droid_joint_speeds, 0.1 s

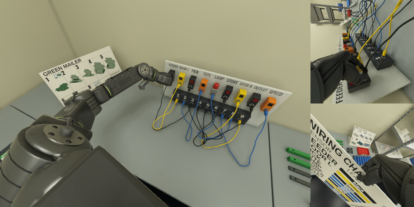R joints 5 126 -26 41 137 -81 -21, 287 -726 1403, -16 11 -98, 83 -52 -19, 0, tips 13 33 104, 18 43 105, 5 43 104, -11 42 102, -23 42 91. L joints 35 50 -32 74 92 -42 -105, 639 352 1028, 72 15 -68, -20 98 0, 2, tips 13 -29 103, 14 -48 105, 5 -38 53, -9 -36 47, -18 -35 43. Torso joints 872. Base. Head 37 49. Camera 113 45 1540, 53 40 -75, 60 -80 0

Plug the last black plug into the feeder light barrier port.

[-0.03, 0.00, 0.02, 0.00, 0.01, 0.01, 0.01, 1.00, 0.000, 0.000, 0.000, 0.000, 0.000, 0.000, 0.000, 0.000, 0.000, 0.000, 0.000, 0.000, 0.000, 0.000, 0.000, 0.12, -0.11, -0.01, -0.22, 0.02, -0.07, -0.13, 1.00, 0.000, 0.000, 0.000, 0.000, 0.000, 0.000, 0.000, 0.000, -0.011, 0.000, 0.000, 0.000, 0.000, 0.000, 0.000, 0.000, 0.000, 0.000, 0.00, 0.00, 0.00]
